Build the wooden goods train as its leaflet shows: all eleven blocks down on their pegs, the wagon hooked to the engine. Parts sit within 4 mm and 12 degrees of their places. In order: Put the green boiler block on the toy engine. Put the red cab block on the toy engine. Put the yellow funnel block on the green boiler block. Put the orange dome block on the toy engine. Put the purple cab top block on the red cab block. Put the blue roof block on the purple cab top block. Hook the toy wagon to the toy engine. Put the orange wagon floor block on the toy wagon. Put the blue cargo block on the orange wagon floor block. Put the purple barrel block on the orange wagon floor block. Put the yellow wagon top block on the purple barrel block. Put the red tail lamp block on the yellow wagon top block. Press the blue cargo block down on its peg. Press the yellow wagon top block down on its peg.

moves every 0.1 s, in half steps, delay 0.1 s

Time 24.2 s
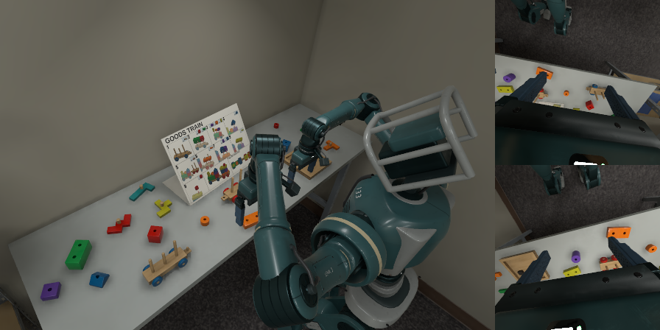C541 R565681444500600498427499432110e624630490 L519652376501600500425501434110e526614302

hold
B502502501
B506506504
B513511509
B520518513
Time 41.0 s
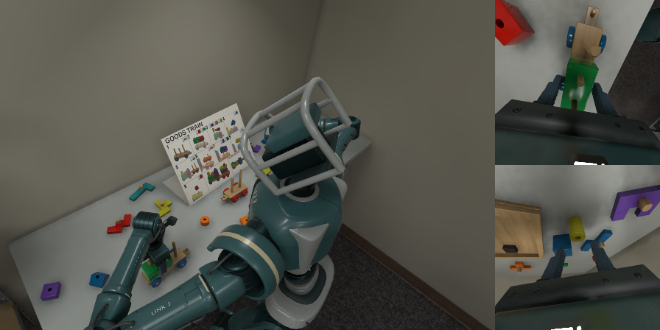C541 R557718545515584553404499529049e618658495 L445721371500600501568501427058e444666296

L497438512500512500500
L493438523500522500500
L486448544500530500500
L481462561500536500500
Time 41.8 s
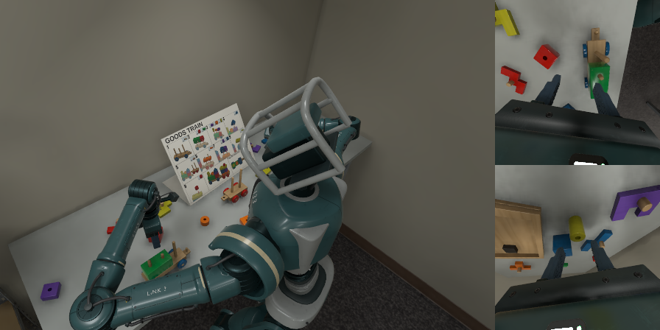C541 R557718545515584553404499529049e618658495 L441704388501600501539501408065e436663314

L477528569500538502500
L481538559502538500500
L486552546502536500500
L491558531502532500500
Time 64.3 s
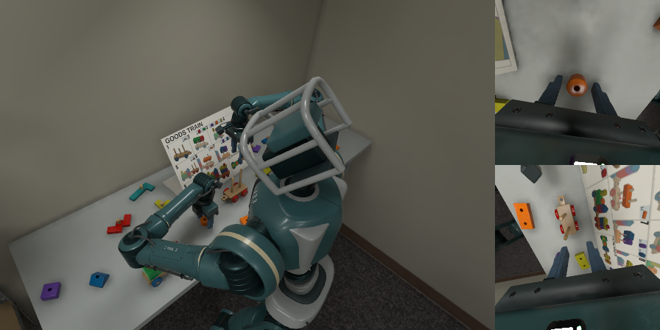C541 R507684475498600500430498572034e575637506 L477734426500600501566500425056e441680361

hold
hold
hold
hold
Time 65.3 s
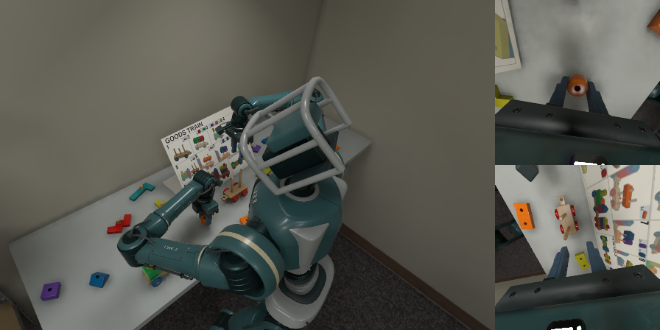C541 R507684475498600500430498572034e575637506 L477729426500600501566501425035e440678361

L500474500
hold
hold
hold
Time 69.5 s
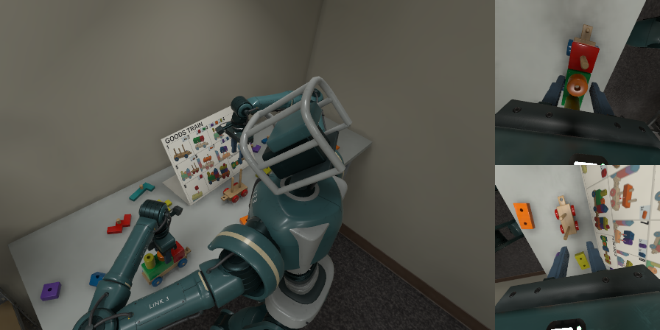C541 R507684475498600500430498572034e575637506 L449713376500600501568501427049e441665301

L480434496500506502500
L457430491500512500503e501468496
L426450484500516500500e506474483
Re500496498 L405482477498518500503
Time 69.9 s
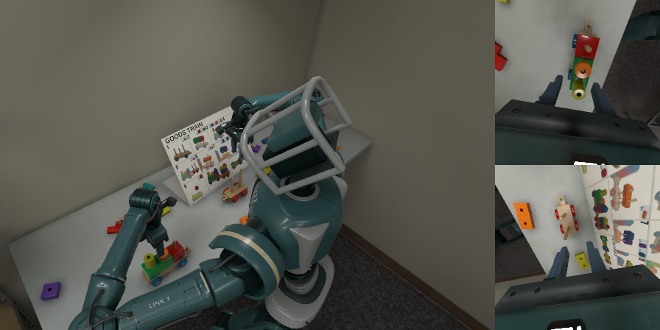C541 R507684476497600500430498572034e575636506 L443700375500600501564501423055e441660301

L394510471498518500500
L392526471500518500503
L394538469500518500500
L394538471500518502503
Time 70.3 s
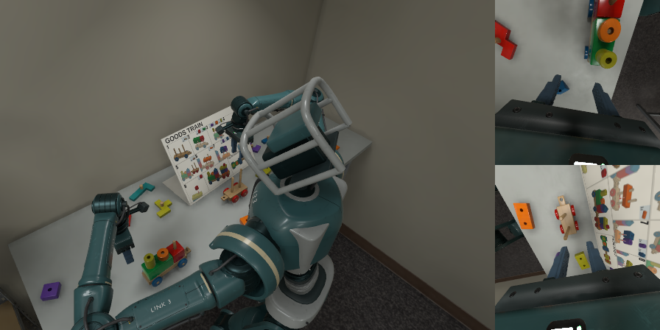C541 R507684475497600500430498572034e575636506 L422702369501600501554500416061e442659297

L396538469500518502500
L398538468500518502500
L397540466500518502500
L395542465500518502500
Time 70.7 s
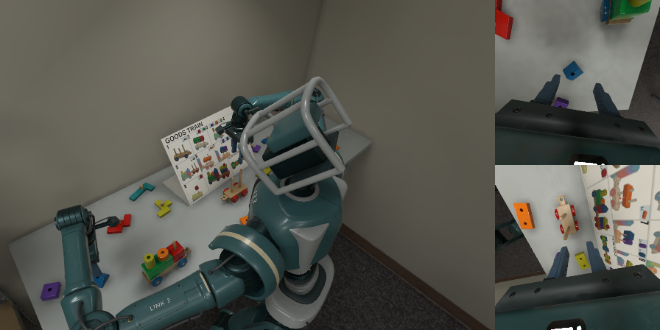C541 R507684475497600500430498572034e575636506 L400710362501600501542500409064e442661299

L395542467500518502500
L398542468500518502504
L404544471500518502500
L412546473500516502497
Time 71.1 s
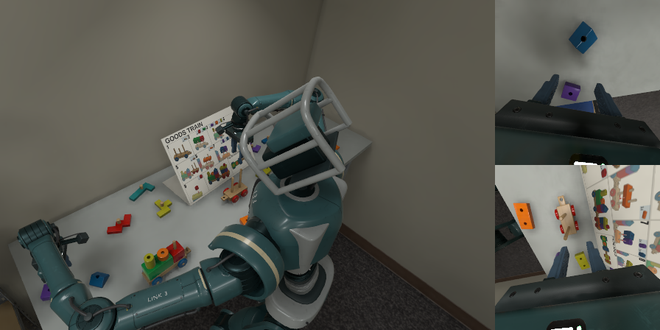C541 R507684475497600500430498572034e575636506 L379718356501600501530501405068e438663306

L434542482500512502500
L459536491500508502500
L480522498
L494508501500502502500
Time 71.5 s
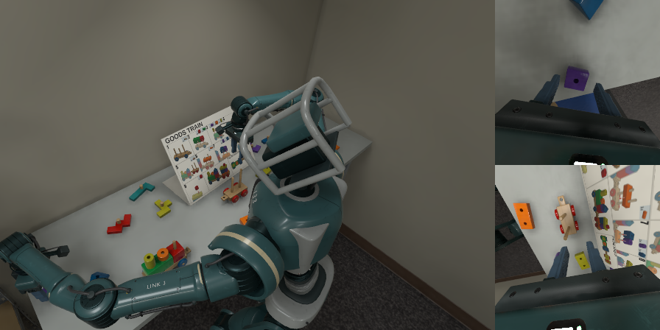C541 R507684475497600500430498572034e575636506 L367726352501600501523501403065e435666318

hold
hold
hold
hold
L500516502
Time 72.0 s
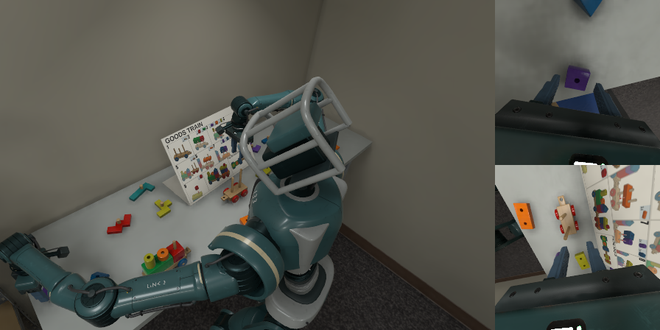C541 R507684475498600500430498572034e575636506 L367726352500600501522501402065e435666318

L498530502
L497538503
L497532503
L500520502
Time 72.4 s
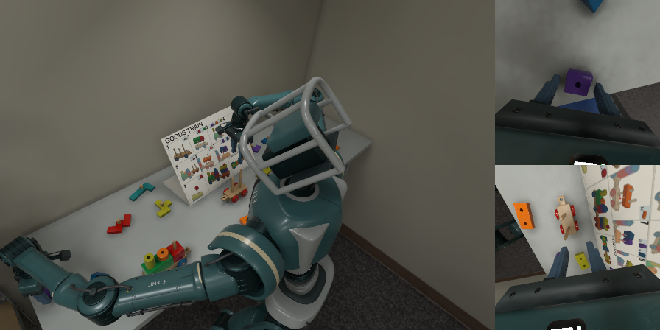C541 R507684475498600500430498572034e575636506 L367732353500600501522501402065e435668320

L500508500
hold
L500500500500500500470
hold
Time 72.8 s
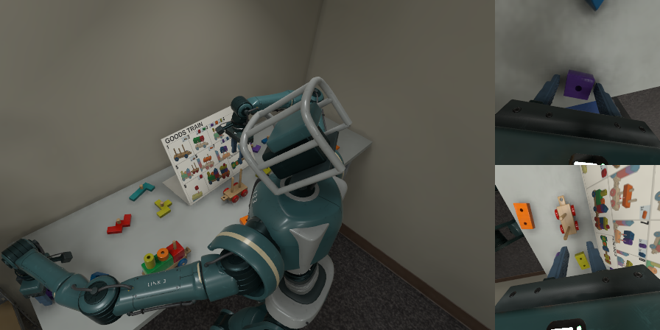C541 R507684475498600500430498572034e575636506 L367734353500600501522501402065e435669321

hold
hold
hold
hold
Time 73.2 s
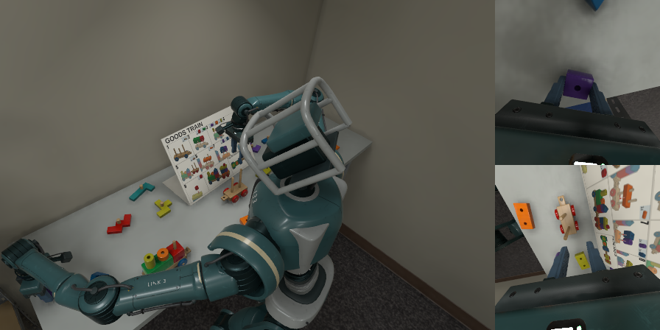C541 R507684475498600500430498572034e575636506 L367734353500600501522501402044e435669321

L500496500
L500480498
L501462496
L500454498
L500456498
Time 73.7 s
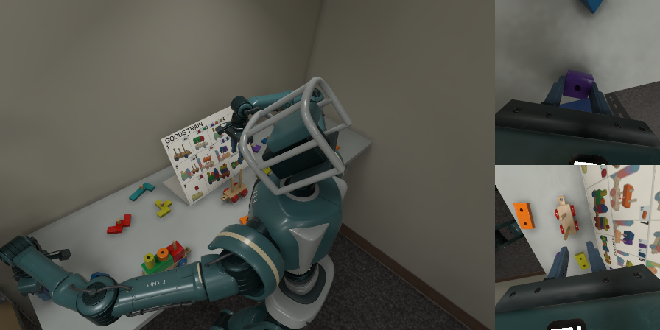C541 R507684475498600500430498572034e575636506 L367729353500600501522501402044e435668320

L500474500
L500490500
hold
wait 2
L508480502500496500500
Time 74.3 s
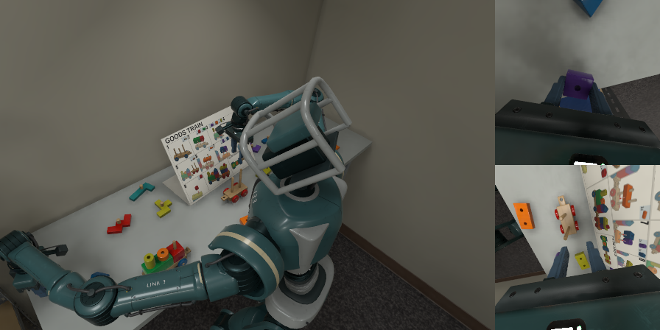C541 R507684475498600500430498572034e575636506 L367724353500600501522501402044e435666319

L521460507500494500500
L548446516500490500500
L574444528500486500500
L595450535500484500500
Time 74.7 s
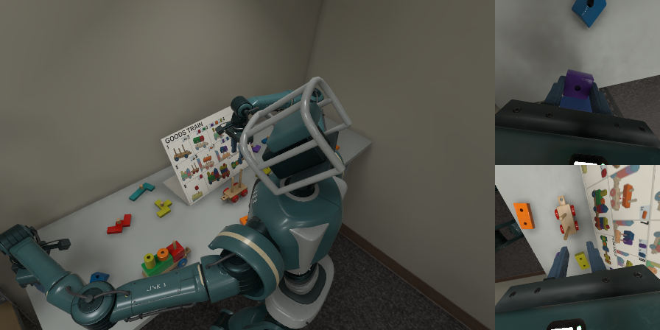C541 R507684475498600500430498572034e575636506 L371717354500600501526501403044e436663313

L607458537500482498500
L609466538501482496500
L607472537500482498500
L607474537500484498500
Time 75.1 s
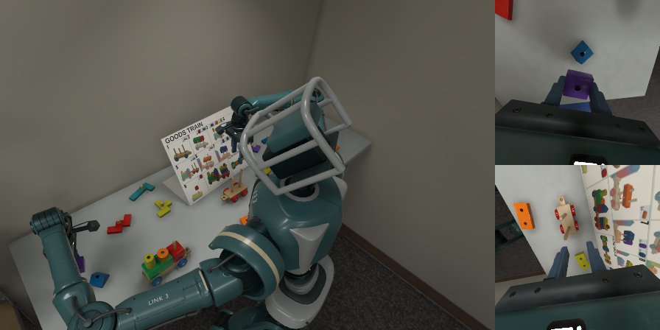C541 R507684475498600500430498572034e575636506 L392708362499600501538501407044e440661303

L608474540500484498500
L608472540500482498500e500488498
L609470538500482498500
L609472536500482498500
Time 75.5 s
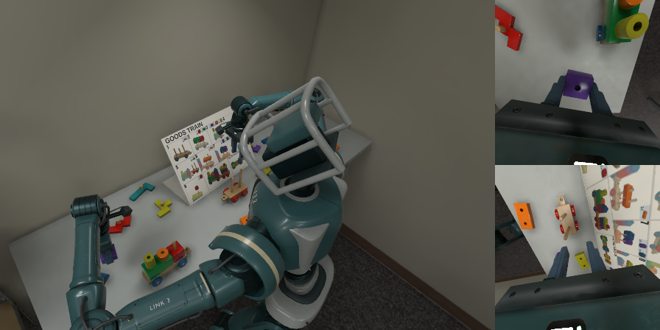C541 R507684475498600500430498572034e575636506 L414702369499600501549501413044e441660299

L611474536500484498500
L611476536500484498500
L609482536500482498500
L607492535500482498500
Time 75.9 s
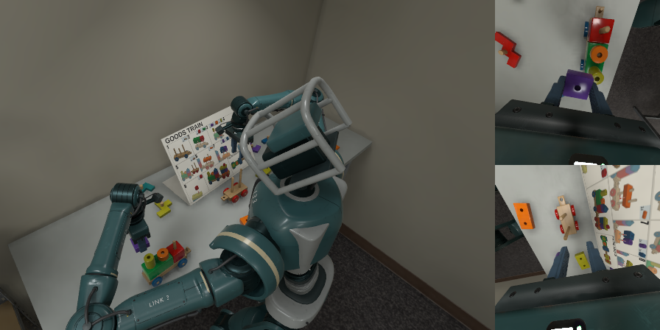C541 R507684475498600500430498572034e575636506 L437697376499600501559502419044e440658303

L600502532500486498500
L570518525500488498500
L535528516500492498500
L515522507
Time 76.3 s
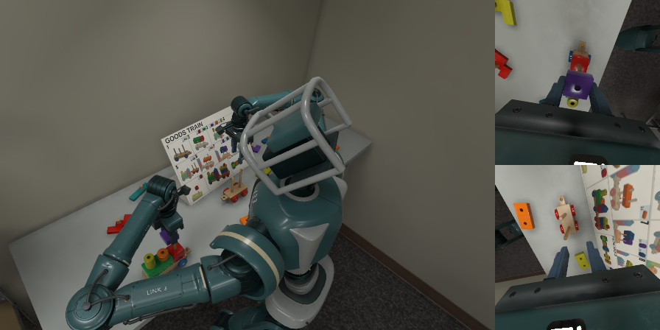C541 R507684476498600500430498572034e575636506 L456697382499600501567502426044e436659312

hold
hold
hold
L498510502500498500500
